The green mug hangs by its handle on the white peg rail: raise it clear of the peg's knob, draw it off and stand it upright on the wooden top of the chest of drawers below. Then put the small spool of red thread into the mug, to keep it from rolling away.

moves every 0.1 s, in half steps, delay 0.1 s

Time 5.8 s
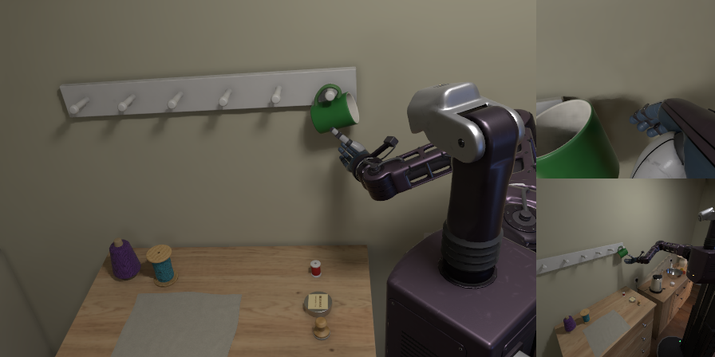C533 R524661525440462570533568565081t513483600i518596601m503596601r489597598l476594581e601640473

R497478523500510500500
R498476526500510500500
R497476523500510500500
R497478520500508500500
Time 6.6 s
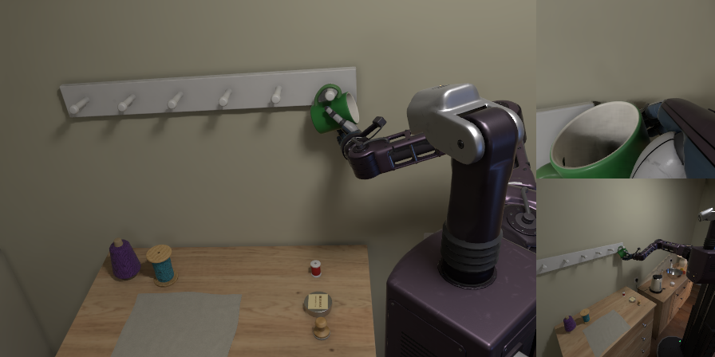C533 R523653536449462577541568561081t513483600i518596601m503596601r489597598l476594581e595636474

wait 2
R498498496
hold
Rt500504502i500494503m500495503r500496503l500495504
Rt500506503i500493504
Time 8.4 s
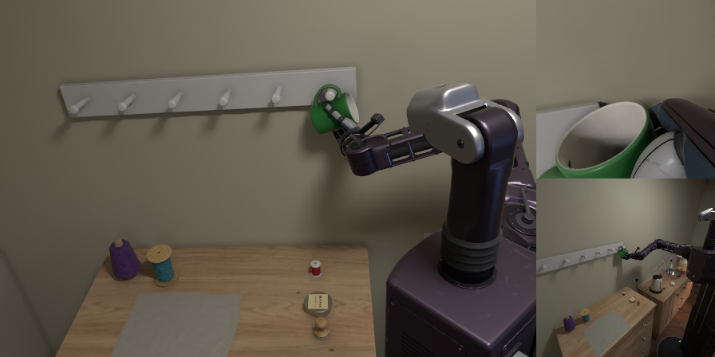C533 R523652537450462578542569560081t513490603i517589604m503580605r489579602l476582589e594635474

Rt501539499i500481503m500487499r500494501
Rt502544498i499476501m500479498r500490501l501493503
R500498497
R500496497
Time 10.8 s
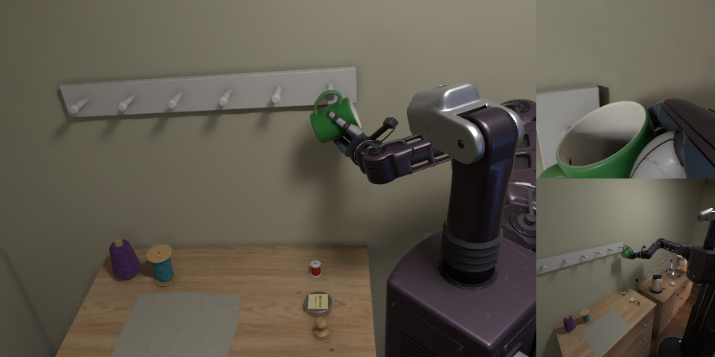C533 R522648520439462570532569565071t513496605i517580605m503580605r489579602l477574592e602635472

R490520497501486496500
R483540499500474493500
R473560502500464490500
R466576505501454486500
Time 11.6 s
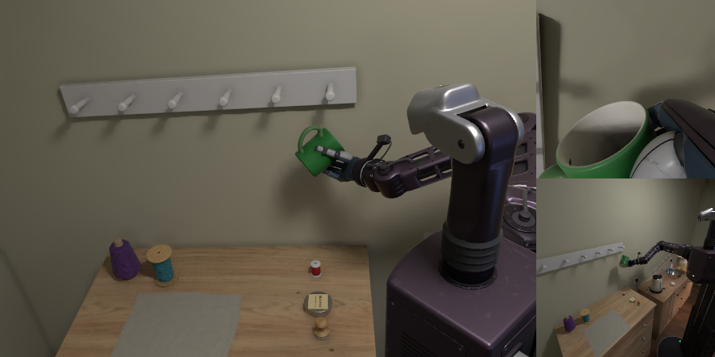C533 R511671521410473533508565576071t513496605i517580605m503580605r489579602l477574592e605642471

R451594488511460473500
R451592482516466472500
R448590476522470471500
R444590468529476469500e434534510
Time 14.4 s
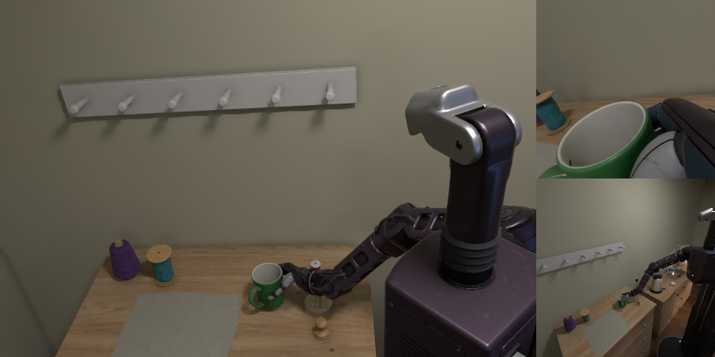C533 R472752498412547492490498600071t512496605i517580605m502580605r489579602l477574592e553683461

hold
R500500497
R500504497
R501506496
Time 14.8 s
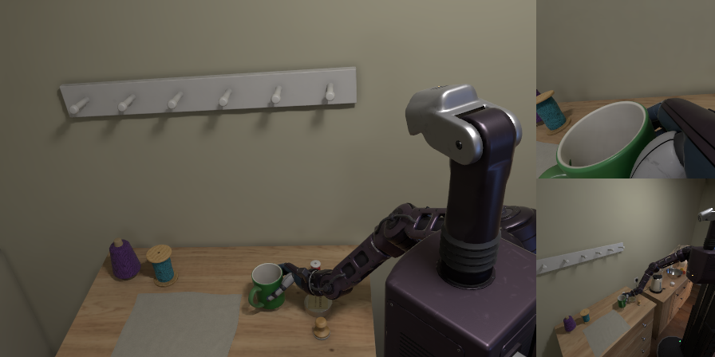C533 R472752498412547492490498600071t512496605i517580605m502580605r489579602l477574592e552684461

R500506497499500502500e504516491
R500506497
R502508497
R500506497
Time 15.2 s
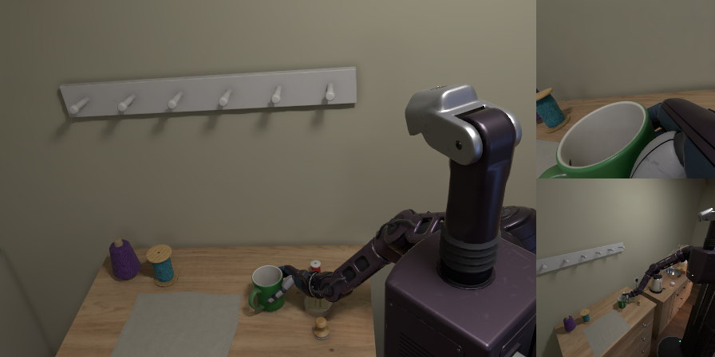C533 R472754498412546492490499600071t512496605i517580605m502580605r489579602l477574592e553686459

R500508497
R501508496
R500496497
R500496497
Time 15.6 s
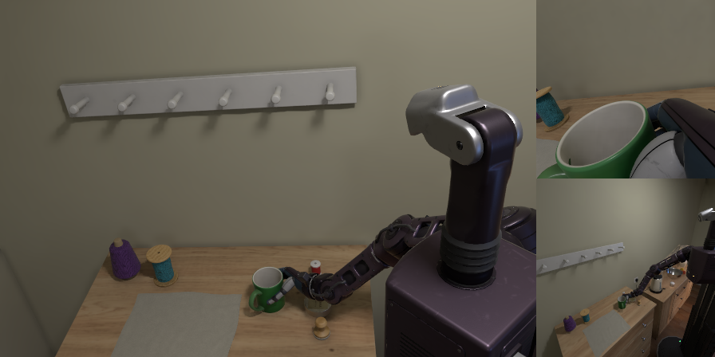C533 R472756498411546492490499600071t513496605i518580605m503580605r490579602l477574592e552688457

hold
hold
hold
Rt500541498i500482501m502479498r500491501
Rt500535500i500485501m501484499r500492501
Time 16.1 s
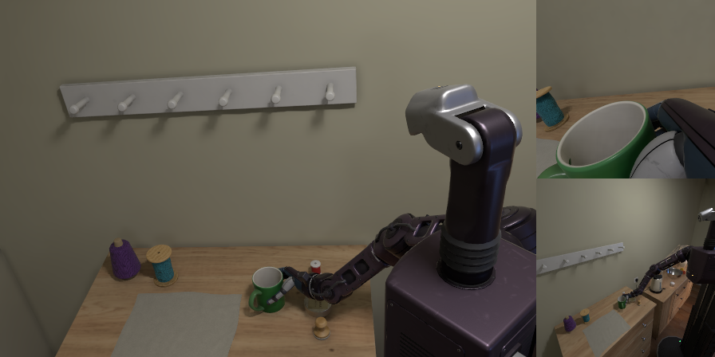C533 R472755498412546492490499600072t513496605i517580605m503580606r489579603l477574592e552688458

R501498496t500515502i500494501m500492500r500497500
Rt500499500i500501500m499500500r500501500l500501500
Rt500497500i500503500m500503500r500503500l500503499
Rt500497499m500504500r500505500l500505498
Rt501491496i500513495m500515496r500517496l499517491
Rt499487493i500514494m500515496r500515496l500515492
Rt500491495m501510497
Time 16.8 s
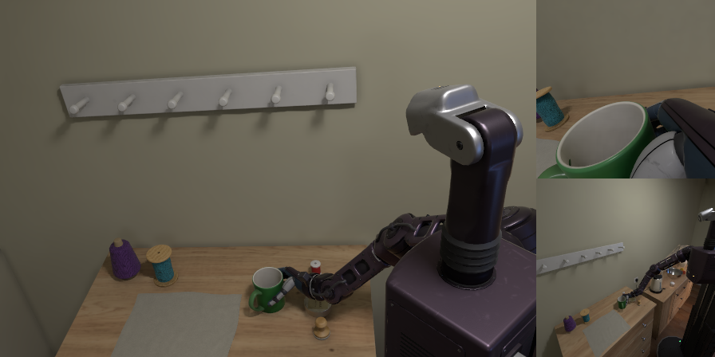C533 R472755498411546492490499600081t513487602i517590603m503590604r489591601l477584588e552688458

Rt500498499i500503499
Rt502502501l499503498
Ri500498501l499503498
hold
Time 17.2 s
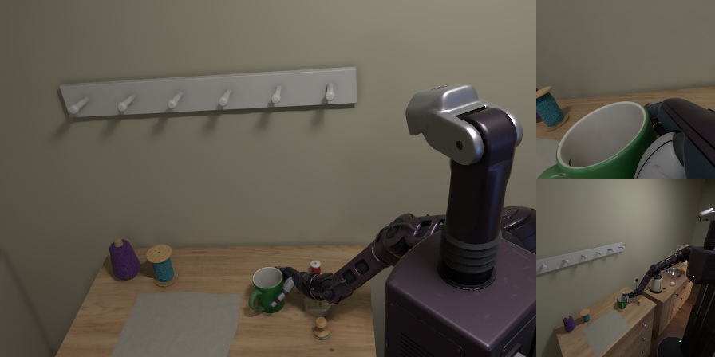C533 R472755498412546492490499600081t514482600i517597600m504597602r489597599l477592583e552688458

Rt499500500
hold
Re508506499
hold
R504496498e516506499
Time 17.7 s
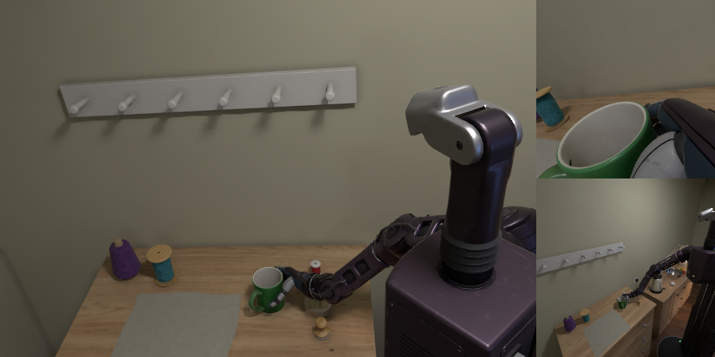C533 R472755498412546492490499600081t513482600i517596600m504597602r489597599l476594581e553688458

R508490499
R521482499
R533468500
R543460503501498498500
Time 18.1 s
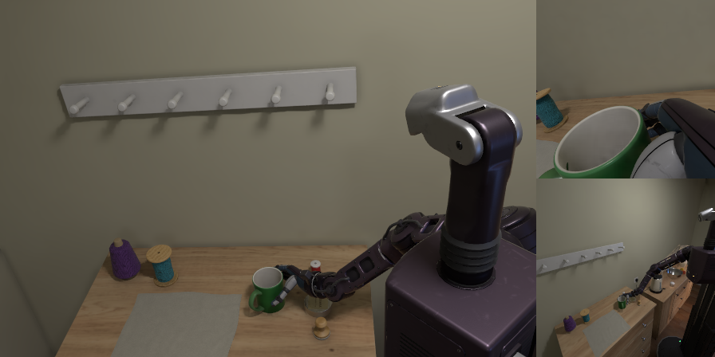C533 R474754498412546492490499600081t513482600i517596600m504597602r489597599l476594581e557687460

R548452509502494497500e558448542
R545448520504486491500
R537446531508478483500
R525448539511470476500
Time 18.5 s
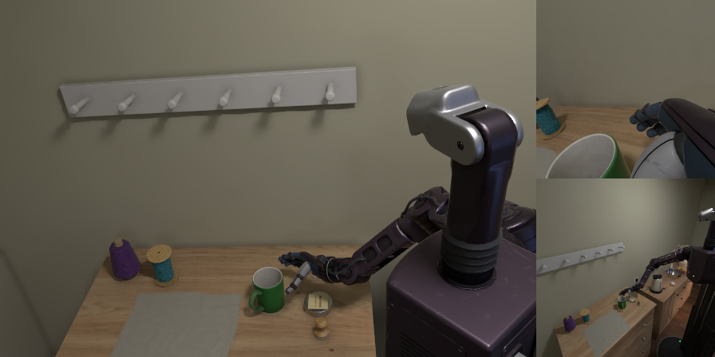C533 R484744501414549489486498599081t513482600i517596600m504597602r489597599l476594581e569677468

R519450545513466470500
R520462546514470465500
R521476539516476462500
R518488529515482461500
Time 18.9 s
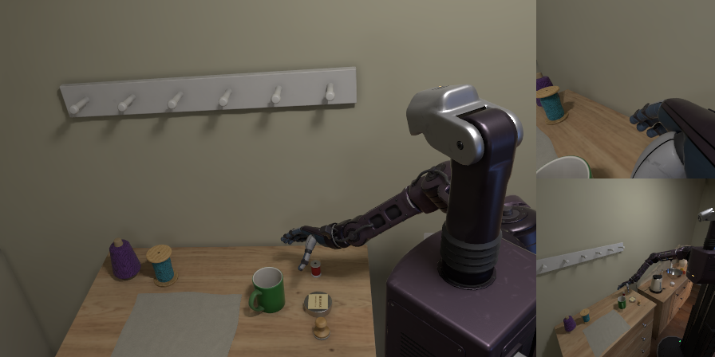C533 R490735510430567477463494593081t513482600i517596600m504597602r489597599l476594581e574666473

R520498523517488458500e498486503
R524510521520492450500e497498500
R531524519524500445500e491504498
R529528515526504447500e478504499
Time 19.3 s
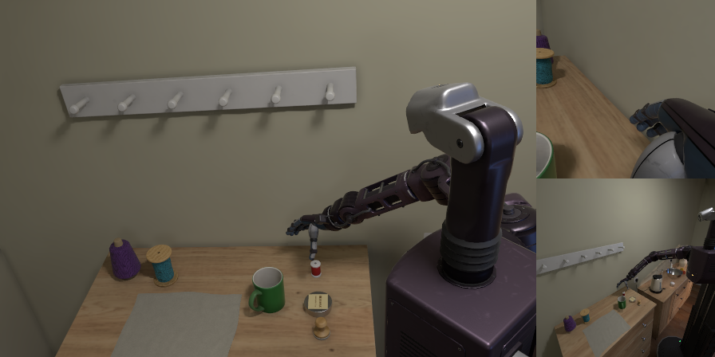C533 R497737517462591482452497588081t513482600i517596600m504597602r489597599l476594581e573663474

R526528512523504450500
R521526509520502457500
R515518504513500470500
R510510500507500480500
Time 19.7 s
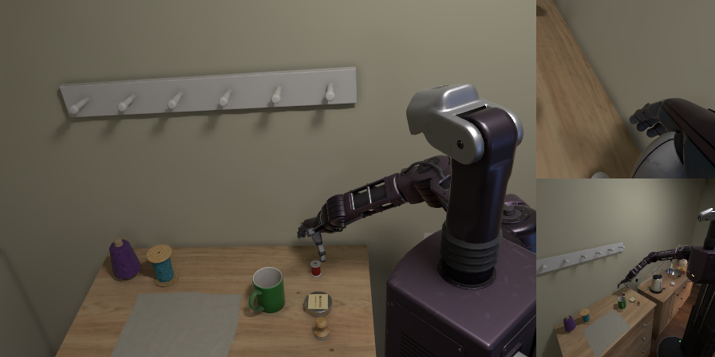C533 R502743521492600497454499589081t513482600i517596600m504597602r489597599l476594581e568664473

hold
hold
hold
hold
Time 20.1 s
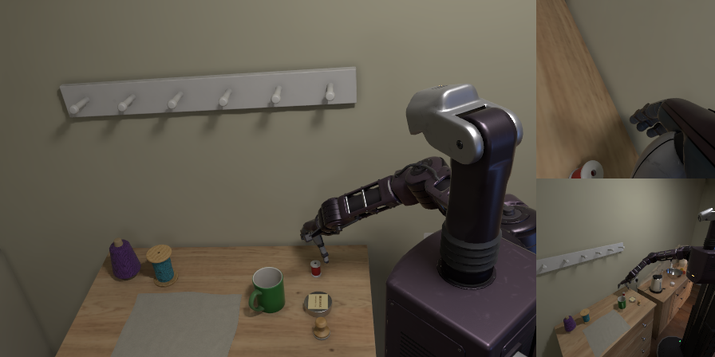C533 R504744521500600500454500589081t513482600i517596600m504597602r489597599l476594581e565664473

hold
R498500496
R498502496
hold
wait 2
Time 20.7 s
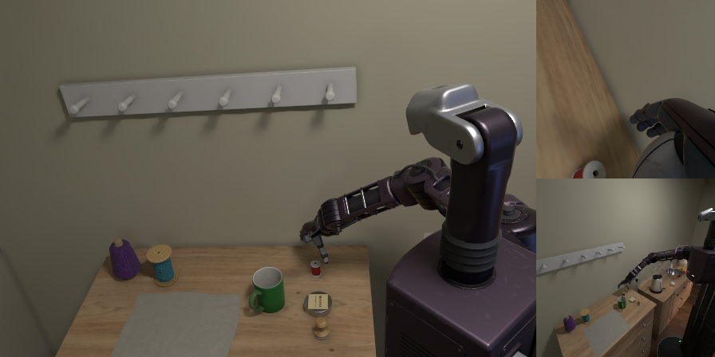C533 R504745521500600500454500589081t513482600i517596600m504597602r489597599l476594581e565664473

Ri500499500m500498500
Rt500502501i499498501m500481500r500493502l500498501
Rt500504502i497496502m500457491r500464499l501480508
Rt500506503i496494503m501448472r502442478l504451501
Rt500505503m502461465r503449458l506443477
Rm501483474r503474460l504462463
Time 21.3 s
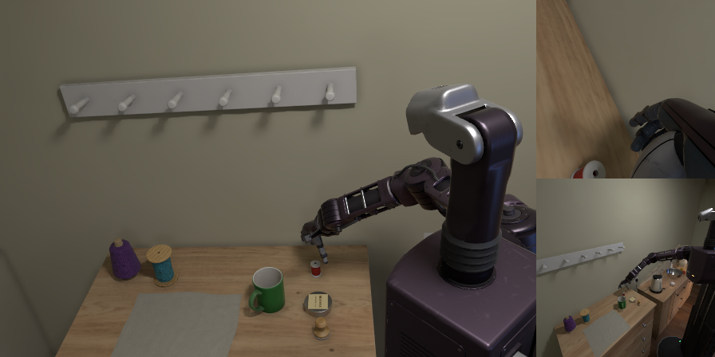C533 R504745521500600500454500589075t513486601i515592602m504554592r489559597l477571589e565664473

Rt500502501l502487469
Rm500498494l501499488
Rt500501501i500498501m500499495r500500497l501500495
R500502497t500512502i500483502
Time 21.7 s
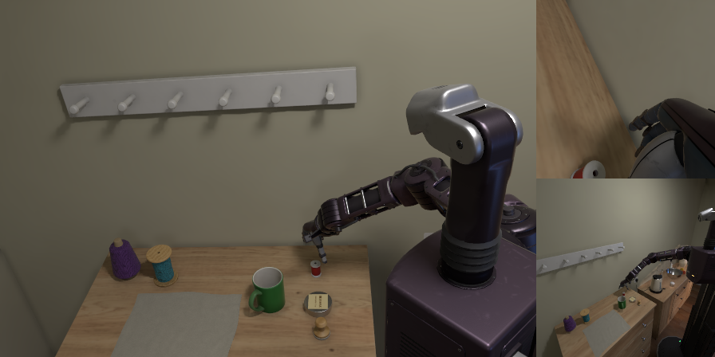C533 R504745521500600500454500589061t513489603i513589604m505537566r492533557l482532553e565664473

R500506497t500513501
R500514497t500512501
R500524497t500506500i499498499
R500532497t500504499i499497500
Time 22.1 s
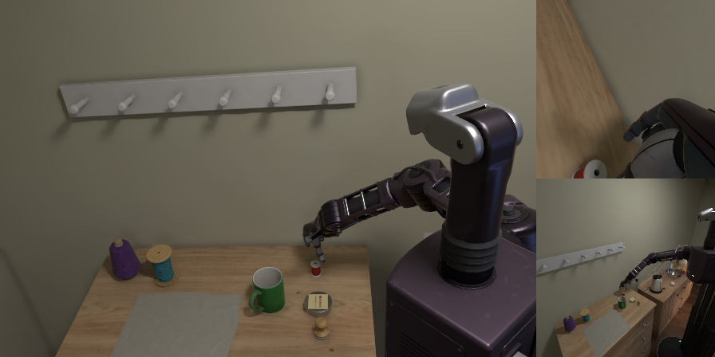C533 R504746521500600500454500589041t513501606i513573606m505536562r492534555l482532550e564665473

R501534498t500503498i500496500
R501532498t500498500i500498500
R500528500503502500500t500503500i501493499m500500499r500500499l500501499
R498522499t500504500i500499500m501500500r500501500l500501500
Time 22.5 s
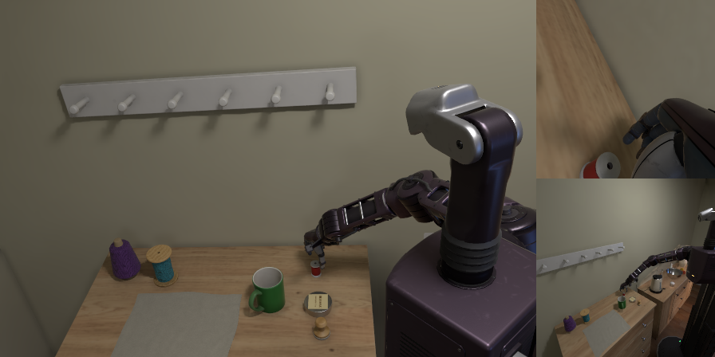C533 R504754521500600500454500589035t513505605i513570605m505536562r492534555l482532550e561671470

R500512497t500502499r500500501
R500506497t500503499m500500501r500500501
Rt500502500i500497500
Rt500507500i500492499m500500498r500500498l500500498
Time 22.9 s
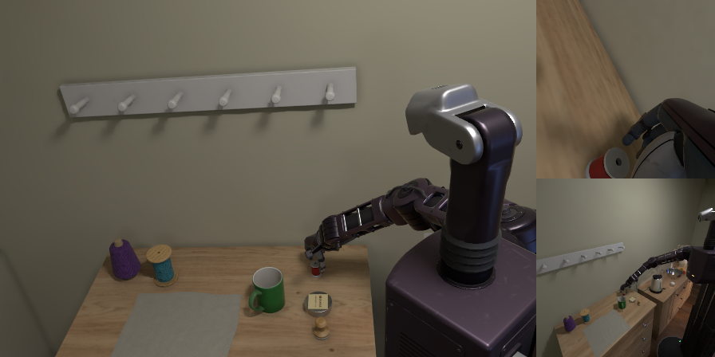C533 R504757522500600500455500589032t513508604i513568605m506536562r492534556l482533550e559674468

Rt500501500i500501500m500501500r500500499l500499500
Rr500500501
Rm500500501r500500501
hold
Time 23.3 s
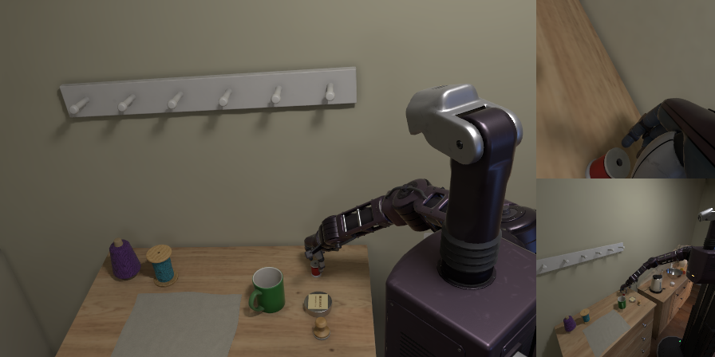C533 R504757522500600501455500589028t513511604i513567605m505537562r492534555l482533550e558674468

R501496498
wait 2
Rt500502500i500499500
Rt500506500i500495500
hold
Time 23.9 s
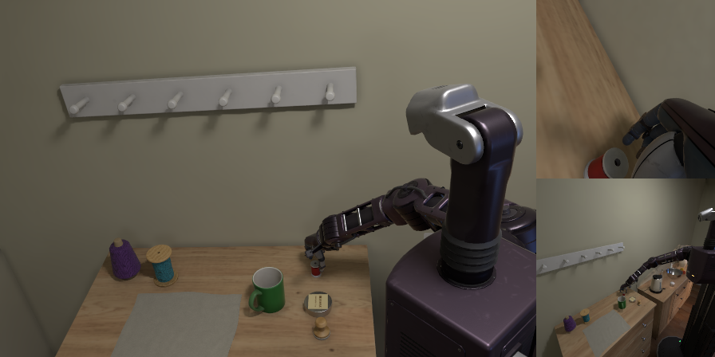C533 R504757522500600501455500589030t513510604i513568605m505537562r492534556l482532550e559673468

Rt500505500i500495500
Rt500504500i500495500
Ri500495500
Rt500503500i500495500
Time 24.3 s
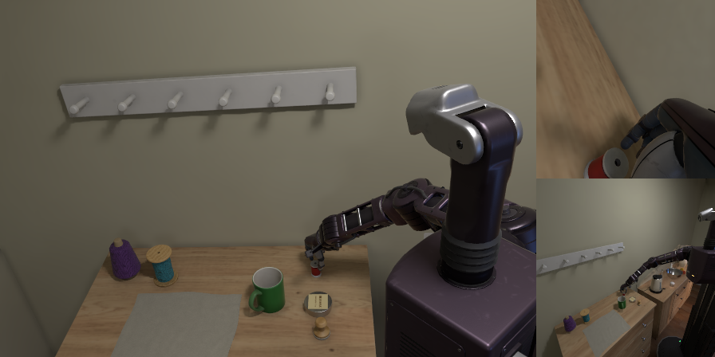C533 R504757522500600501455500589020t513517604i513562606m505536562r492534556l482532550e559673468

Rt500503500i500494500
Rt500504500i500494500
Ri500496500
Ri501496499
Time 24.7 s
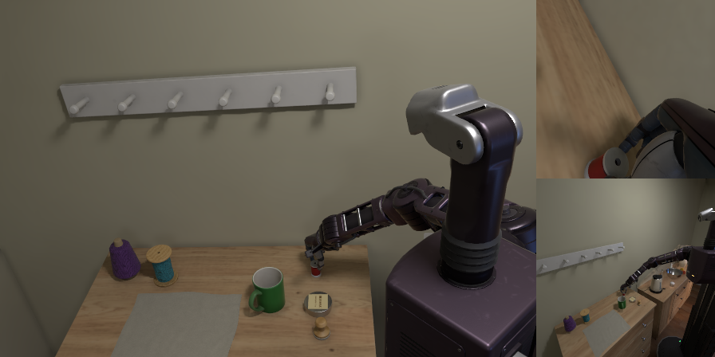C533 R504757522500600501455500589015t513519604i513557606m505536562r492534556l482532550e559673468

Rt500507498i501492497m500500498r500500498l501500498
Rm500500497
Rt500509498i500491498r500500497
Rm500500497l501500498
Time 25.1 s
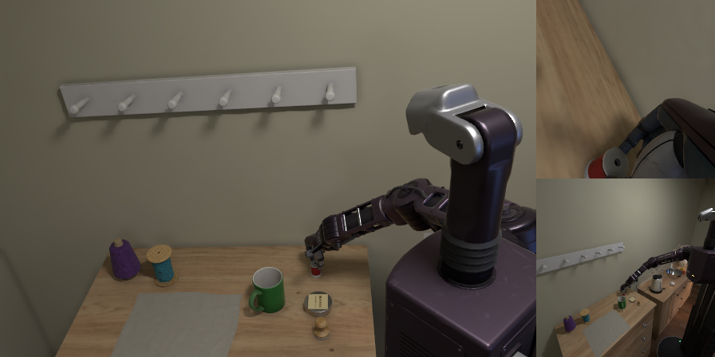C533 R504757522500600501455500589014t513519604i513555605m505537560r492534554l482532549e559673468

R499492494r500500498
R499482494m500500497r500500498l500500498
R496462495
R495440494m500500497r500500498l500500498
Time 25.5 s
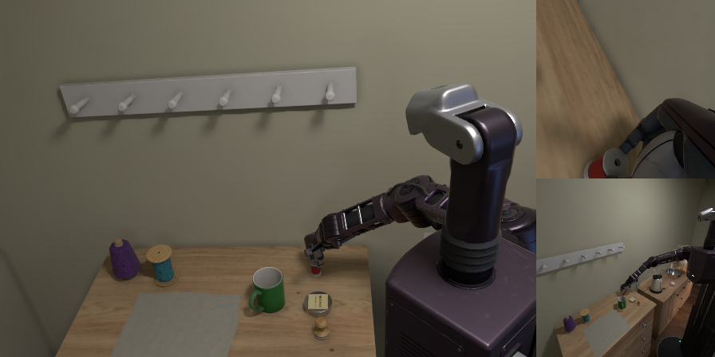C533 R504755522500600501455500589014t513520604i512555606m506537557r492533551l483533546e560672469

R492420491
R487412487
R477418480
R466430472m500501500r500501499l500501499
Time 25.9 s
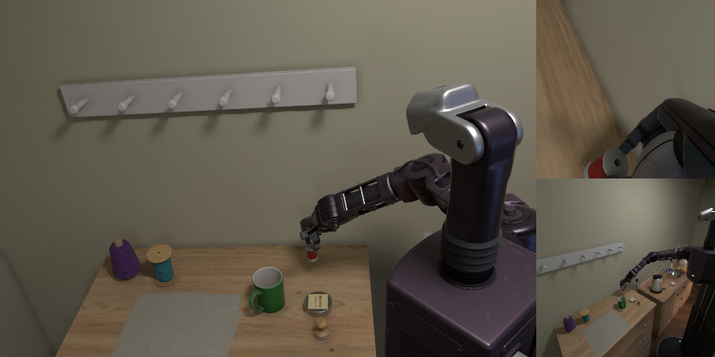C533 R502738520500600501455499589014t513520604i512555606m506537554r492533550l482533545e565662474

R452452461498502499500
R439470451
R428484443499504502500
R420494439499504502500r499501499l500501500
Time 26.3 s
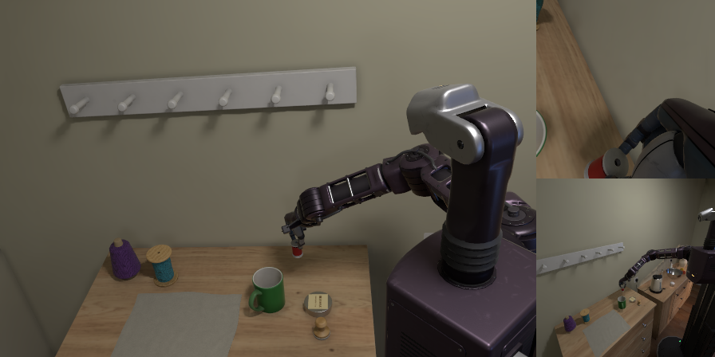C533 R491729512500600500456500590014t513520604i512555606m506537554r492534549l482534544e562657474

R423500439500504500500
R434502447
R449502458500502500500
R468500473
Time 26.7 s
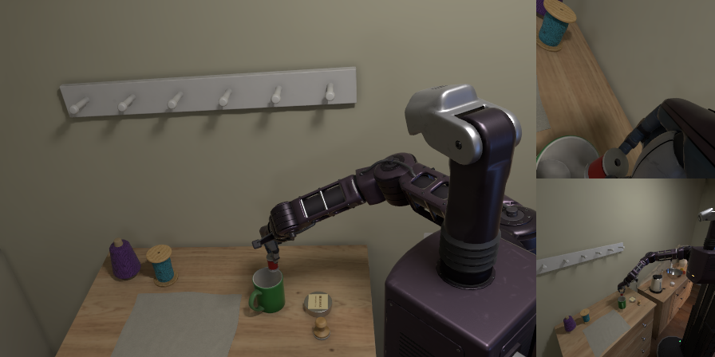C533 R475729500500600500459500591014t513520604i512555606m506537554r491535548l482534544e549658470

R485498483
hold
hold
R500500497
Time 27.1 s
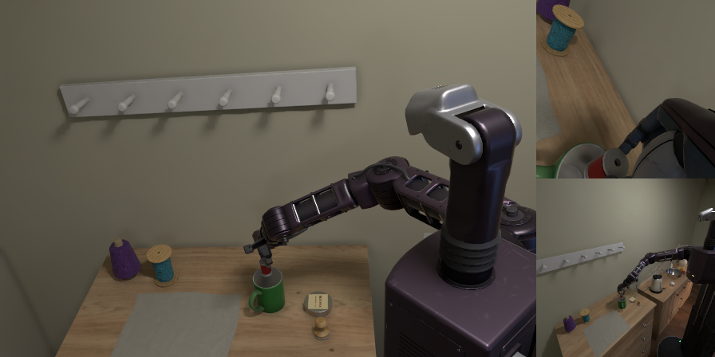C533 R472729498500600500459500591014t513520604i512555606m506537554r491535548l482534544e545659469

R498506496
R498514496
R500528497
R500542497
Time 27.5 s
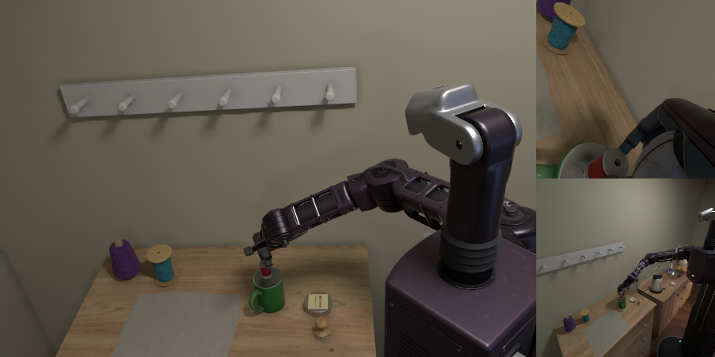C533 R472732498500600500459500591014t513520604i512555606m506537554r491535548l482534544e544660468

R500548497
R500546497
R498540496
R500534497500502500500
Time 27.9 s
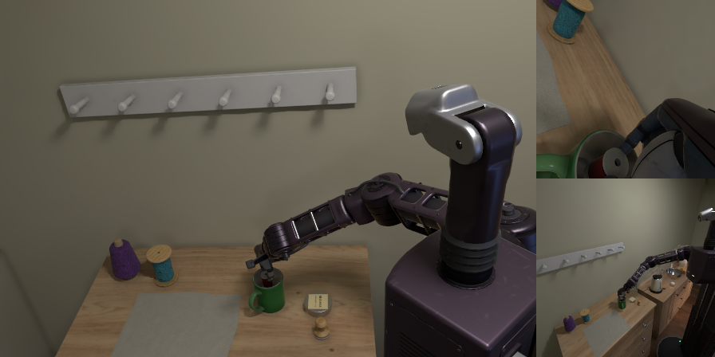C533 R472742498500600499459500591014t513520604i512555606m506537554r491535548l482534544e542666465

R500526497
R500520497
R500512497
R501506496503500500500
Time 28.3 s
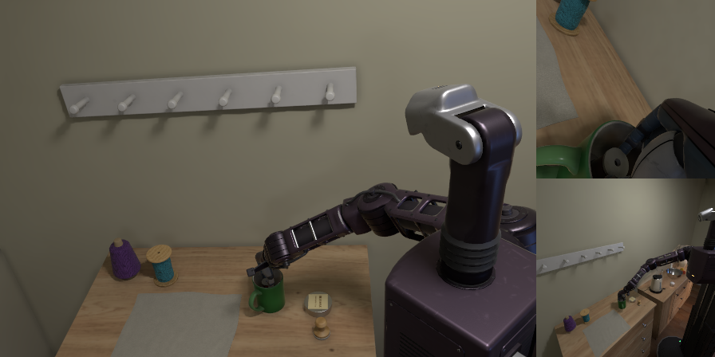C533 R472747498500600499460501592014t513520604i512555606m506537554r491535548l482534544e540670462

R500502497
hold
hold
hold
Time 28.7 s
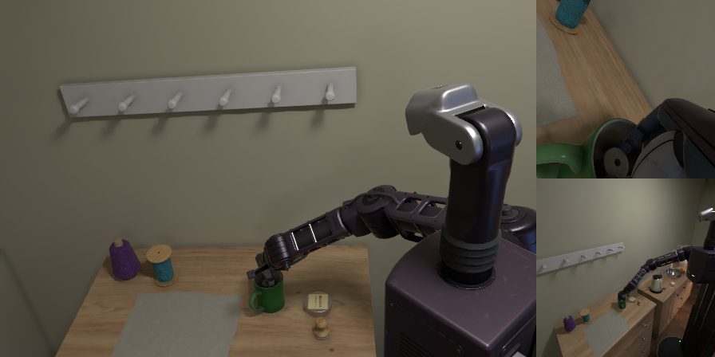C533 R472748498500600500460500592014t513520604i512555606m506537554r491535548l482534544e539671462

Rt501504499i501496499
Rt501500500i500499500
Rt500498500i500502500
Rt500497500i500504500
hold
Ri500502500
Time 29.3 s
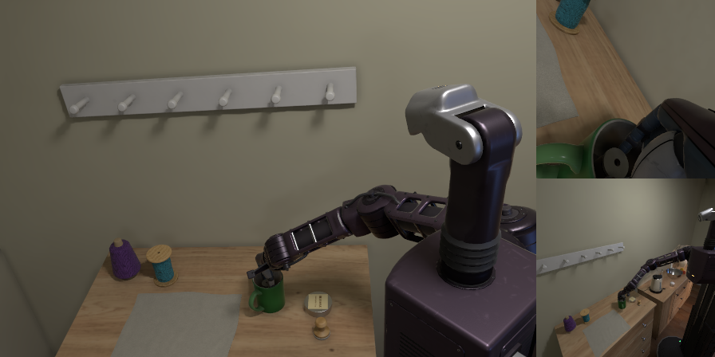C533 R472748498500600500460500592017t513518604i512558606m506538554r491535548l482534544e539671462

Rt500497500
Rt499497500i500503500
Rt499496500
hold
R501496496t499495500i499504500
R501494496i499505500
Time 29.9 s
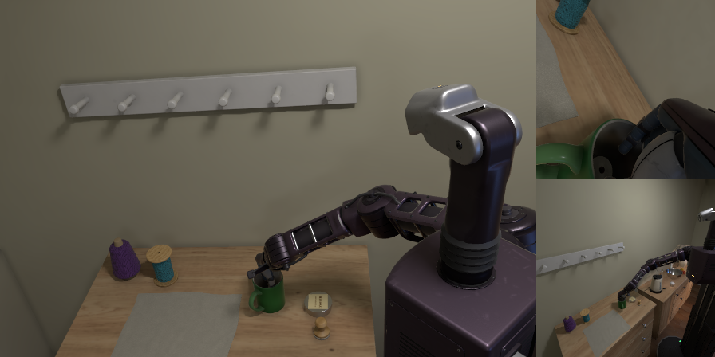C533 R472748498500600500460500592017t513518604i513557605m506538554r491535548l482534544e539671462

R500490497t499494500
R500484497i500505501
R501470496t499494501
R500454497t500499501i500504501
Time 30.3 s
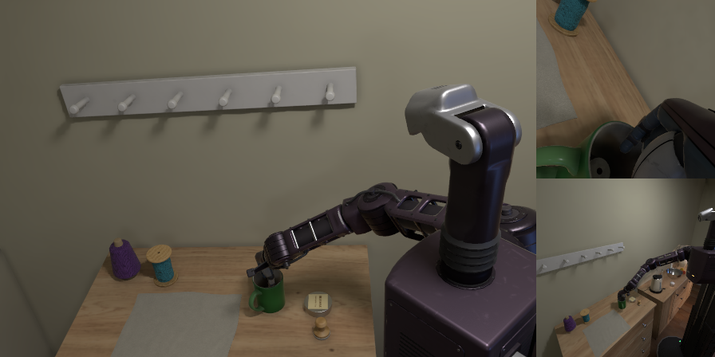C533 R472746498500600500460500592022t512514604i512560605m506538554r491535548l482534544e540670463

R498438499t500504500i500501500m500499502r500500502l500500501
R500424497t501506500i500499500m500499504r500500503l501498502
R501420496497500500500m500500505r500499503l501498503
R501426496i500498499m500500505r500500502l501498503
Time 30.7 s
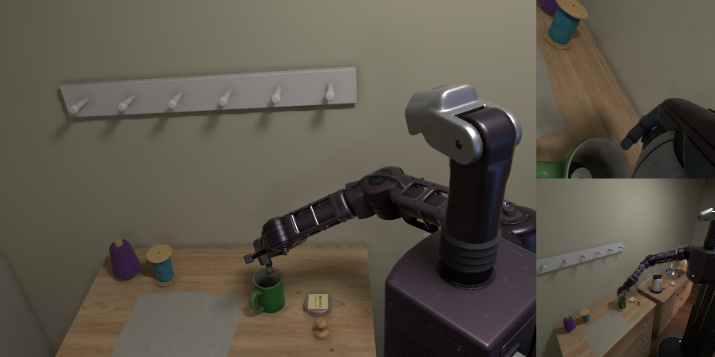C533 R472734498500600501460499592022t512515604i512563606m506537556r491535550l482534545e543662467

R500442497r500500502
R500462497
R498480496m500500501r500500502l500500501
Rl500500501
